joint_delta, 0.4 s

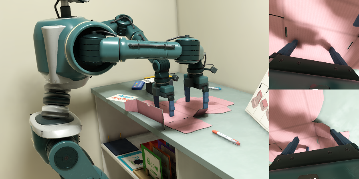R joints 84 23 -99 78 87 -76 51, 521 -93 860, 0 3 -100, 8 -100 -3, 110. L joints 96 8 -125 92 96 -56 84, 421 16 815, 1 0 -100, 7 -100 0, 110. Torso joints 393. Base. Camera -323 -1408 1338, 38 89 -25, 91 -41 -8

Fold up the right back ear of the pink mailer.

R487523524507523524476499 L489497495493496507496501 T499 B500500500
